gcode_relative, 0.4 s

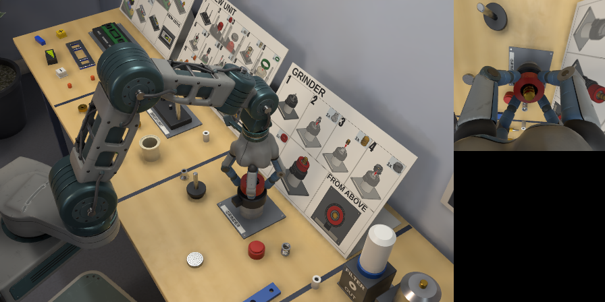R 454 -320 915, 0 0 -100, 54 -84 0, 52, tips 0 -36 157, 35 0 157, 0 35 158, -36 0 157. Base. Camera -221 -796 1845, 54 45 -71, 64 -77 0

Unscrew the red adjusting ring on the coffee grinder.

G91 G1 X-0.7 Y-0.2 Z0.2 A0.0 B-0.1 C50.6 S36.9
